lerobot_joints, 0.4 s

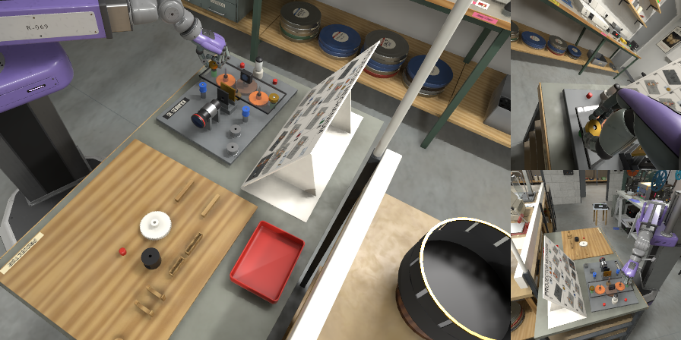R joints -72 86 32 -7 -50 11, 249 590 65, 0 -1 -100, 45 89 -1, 22, tips 16 28 122, 23 64 123, 7 65 122, -8 30 73, -16 31 64. Torso joints 662. Base. Camera 1034 111 842, -42 37 -83, 59 80 6
{"j1.pos": -71.5, "j2.pos": 86.1, "j3.pos": 31.5, "j4.pos": -6.8, "j5.pos": -50.2, "j6.pos": 11.1, "grip.pos": 23, "thumb_x.pos": 16.3, "thumb_y.pos": 28.2, "thumb_z.pos": 121.8, "index_x.pos": 23.3, "index_y.pos": 64.1, "index_z.pos": 122.7, "middle_x.pos": 6.6, "middle_y.pos": 65.5, "middle_z.pos": 122.4, "ring_x.pos": -8.1, "ring_y.pos": 30.1, "ring_z.pos": 72.6, "little_x.pos": -16.4, "little_y.pos": 30.7, "little_z.pos": 63.5, "t1.pos": 661.7, "forward.pos": 0.0, "left.pos": 0.0, "turn_left.pos": 0.0}

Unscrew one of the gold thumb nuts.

{"j1.pos": -62.6, "j2.pos": 86.5, "j3.pos": 74.8, "j4.pos": 29.9, "j5.pos": -63.6, "j6.pos": -56.3, "grip.pos": 7, "thumb_x.pos": 14.4, "thumb_y.pos": 36.0, "thumb_z.pos": 119.8, "index_x.pos": 23.4, "index_y.pos": 59.2, "index_z.pos": 121.7, "middle_x.pos": 6.4, "middle_y.pos": 61.4, "middle_z.pos": 121.4, "ring_x.pos": -8.0, "ring_y.pos": 28.4, "ring_z.pos": 66.5, "little_x.pos": -15.4, "little_y.pos": 29.7, "little_z.pos": 59.5, "t1.pos": 661.6, "forward.pos": 0.1, "left.pos": 0.0, "turn_left.pos": 0.0}
